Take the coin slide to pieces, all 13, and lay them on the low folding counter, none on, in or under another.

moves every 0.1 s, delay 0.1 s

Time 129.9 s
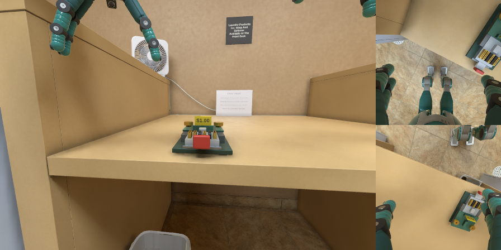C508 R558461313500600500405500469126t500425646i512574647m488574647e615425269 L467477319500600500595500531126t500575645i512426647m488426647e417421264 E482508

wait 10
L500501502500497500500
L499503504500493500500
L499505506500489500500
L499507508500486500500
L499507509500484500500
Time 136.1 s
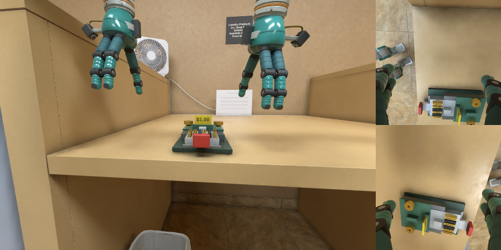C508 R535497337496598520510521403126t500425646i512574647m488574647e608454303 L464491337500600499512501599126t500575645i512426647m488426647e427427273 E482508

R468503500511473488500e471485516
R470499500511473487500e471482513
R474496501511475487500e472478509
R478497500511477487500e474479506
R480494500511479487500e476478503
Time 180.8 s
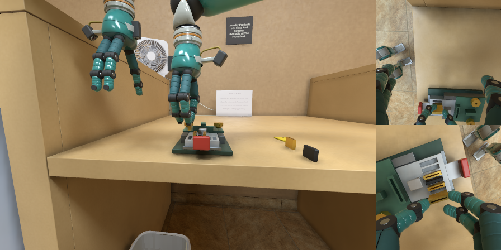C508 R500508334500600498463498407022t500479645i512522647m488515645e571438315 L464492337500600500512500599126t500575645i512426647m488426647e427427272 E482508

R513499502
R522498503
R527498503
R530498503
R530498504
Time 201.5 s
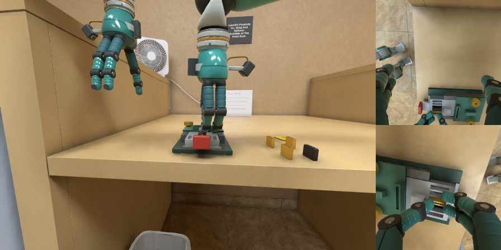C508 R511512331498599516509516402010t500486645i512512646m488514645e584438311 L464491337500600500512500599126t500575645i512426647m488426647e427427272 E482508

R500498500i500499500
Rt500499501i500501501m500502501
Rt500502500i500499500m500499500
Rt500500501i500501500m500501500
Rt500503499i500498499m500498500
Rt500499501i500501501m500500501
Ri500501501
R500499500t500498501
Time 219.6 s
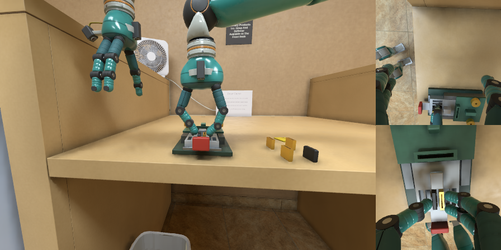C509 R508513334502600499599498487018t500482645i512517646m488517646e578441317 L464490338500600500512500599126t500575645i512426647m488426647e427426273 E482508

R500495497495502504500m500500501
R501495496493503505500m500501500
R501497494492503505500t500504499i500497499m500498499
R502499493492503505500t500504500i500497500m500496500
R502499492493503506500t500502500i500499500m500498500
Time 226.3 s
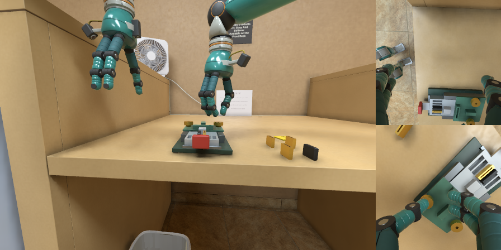C508 R521505355499600501419500441028t500477645i512522647m488522647e582435311 L464491337500600500512500599126t500575645i512426647m488426647e427427272 E482508

R505503513499533499500
R505503512499531499500
R503506508499526500500
R501509504500520500500
R500509502500514500500
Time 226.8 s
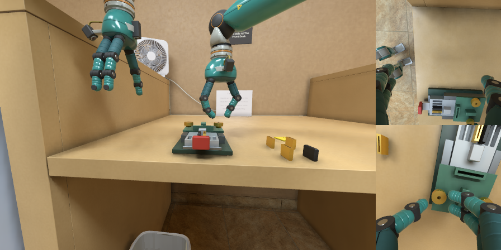C508 R523508360500600500400500492029t500476645i512523647m488523647e579436312 L464492337500600500512500599126t500575645i512426647m488426647e427427272 E482508

R500508500500509500500
R500504500500505500500
hold
R500500500
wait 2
R500501500
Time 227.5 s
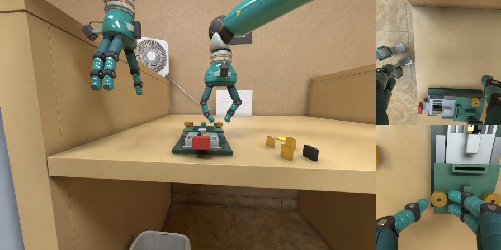C508 R523511361500600500400500504029t500476645i512523647m488523647e578437313 L464491337500600500512500599126t500575645i512426647m488426647e427427272 E482508

R500503500
R500504500
R500505500
R500505500
R500504500e498498499
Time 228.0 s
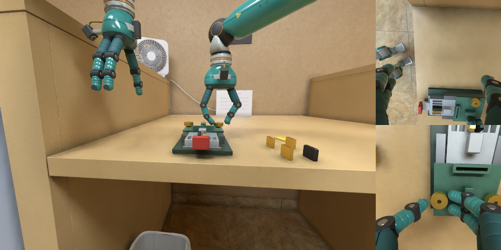C508 R523513361500600500400500504029t500476645i512523647m488523647e578438313 L464491337500600500512500599126t500575645i512426647m488426647e427427272 E482508

R500503500
R500502500
hold
Rt500504500i500494500m500495500
hold
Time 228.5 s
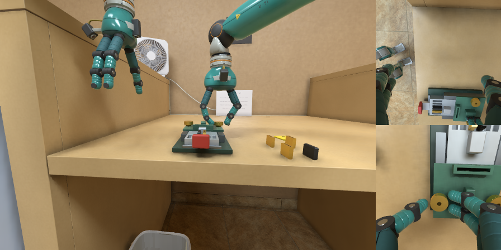C508 R523513361500600500400500504029t500476645i512523647m488523647e578437313 L464491337500600500512500599126t500575645i512426647m488426647e427427272 E482508

Rt500504500i500494500m500495500
Rt500504501i500495500m500495500
Rt500504500i500499499
Rt500505498i500495498m500496498
Rt500510495i500490496m500492496
hold
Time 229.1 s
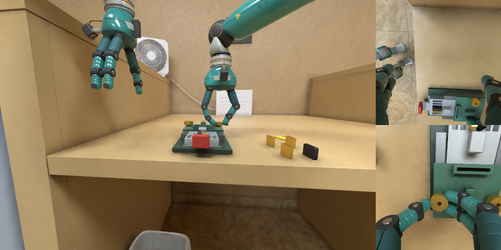C508 R523513361500600500400500504019t500481645i512518647m488517647e578437313 L464491337500600500512500599126t500575645i512426647m488426647e427427272 E482508

hold
Rm500493498
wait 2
R500500500500491500500
R500500500500481500500
R500499500500471500500
R500499500500463500500
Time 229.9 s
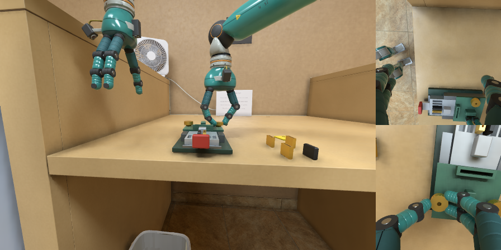C508 R523513361500600500400500490018t500482645i512517647m488516646e578438313 L464491337500600500512500599126t500575645i512426647m488426647e427427272 E482508

R500499500500459500500
R500500500500458500500
R500500501501457500500e501502501
R500499501501458500500
R500500501500458500500
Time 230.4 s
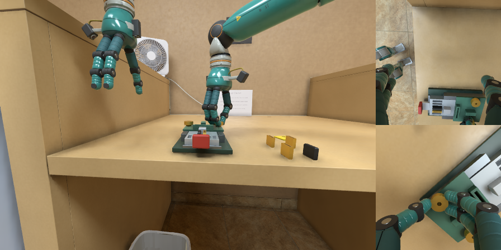C508 R523513361500600500433500425018t500482645i512517647m488517646e579440314 L464491337500600500512500599126t500575645i512426647m488426647e427427272 E482508

R500500501500459500500t500508497
R500499501500466500500t500509497i500490497m500492497
R500499500500476500500t500510496i500489496m500491497
R500500500500487500500t500512496i500488496m500490497
Rt500513495m500489496
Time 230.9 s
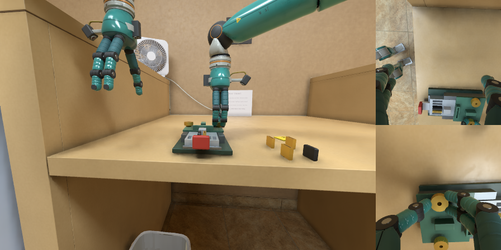C508 R523514361500600500493500400018t500482645i512517647m488517646e580443315 L464491337500600500512500599126t500575645i512426647m488426647e427427272 E482508

Rt500508497i500491497m500493498
hold
R500500501501498500500
R500499501501490500500
R500499501500479500500t500509497m500492497
R500500501500465500500t500511496i500489496m500491496e499501501
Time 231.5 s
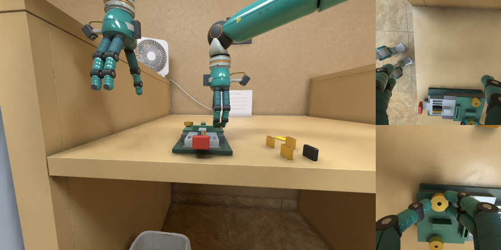C508 R522514361500600500502500400018t500482645i512517647m488517646e580443315 L464491337500600500512500599126t500575645i512426647m488426647e427427272 E482508

R499499500500454500500t500512495i500488496m500490496
R499499500500450500500t500512495m500489496
R499499500500449500500
R499499500500449500500t500508497i500491497m500493498
R499499500500449500500t500509497i500490497m500492498e501502500
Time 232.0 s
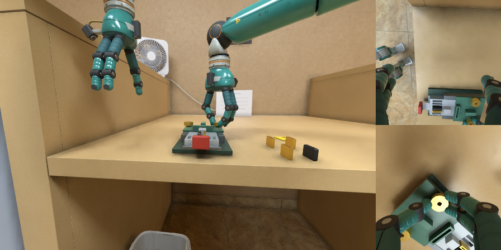C508 R522514361500600500574500433017t500482644i512517647m488516646e580445315 L464491337500600500512500599126t500575645i512426647m488426647e427427272 E482508

R499499500500449501500t500508497i500491497m500493498
R499499499500449501500t500509497i500490497m500491497
R499499499500449501500t500511496i500488496m500490496
R499499499500449500500t500512495i500487495m500489496e501502500
R499499499500449500500
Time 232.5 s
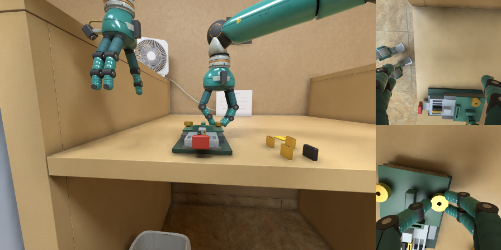C508 R522513360500600500598500521017t500482645i512517647m488517646e581448316 L464491337500600500512500599126t500575645i512426647m488426647e427427272 E482508

R499499499500449500500
R500499499500449501500
R500499499500449501500e502502500
R500499499500449500500
R500499499500450500500t500508497i500491497m500493498
